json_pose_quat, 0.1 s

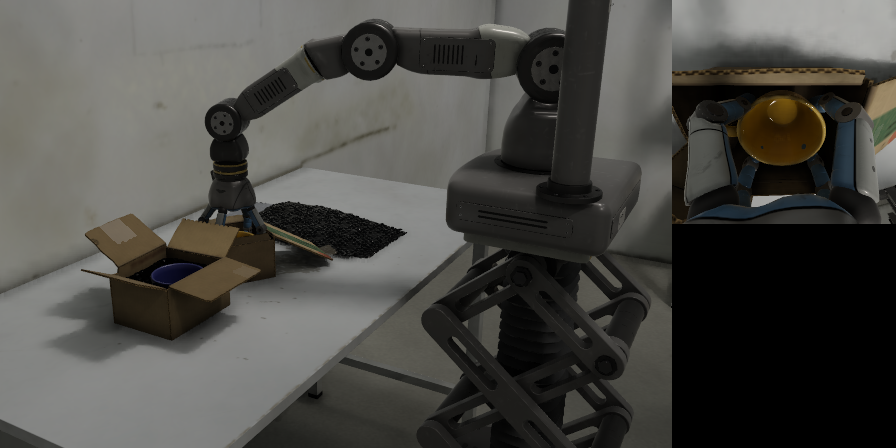R 509 183 53, 0 0 -100, -99 -17 0, 72, tips 0 -47 123, 42 0 123, 0 39 122, -42 0 123. Camera -275 1170 534, 47 -82 -33, -86 -50 0
{"arm": {"position": [0.509, 0.183, 0.053], "rotation": [0.001, 0.765, -0.643, 0.002], "gripper": 0.072, "thumb": [0.000, -0.047, 0.123], "index": [0.042, 0.000, 0.123], "middle": [0.000, 0.039, 0.122], "ring": [-0.042, 0.000, 0.123]}}

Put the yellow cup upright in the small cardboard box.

{"arm": {"position": [0.510, 0.182, 0.053], "rotation": [0.000, 0.765, -0.643, 0.002], "gripper": 0.057, "thumb": [0.000, -0.030, 0.120], "index": [0.011, 0.005, 0.113], "middle": [0.000, 0.009, 0.112], "ring": [-0.010, 0.005, 0.113]}}
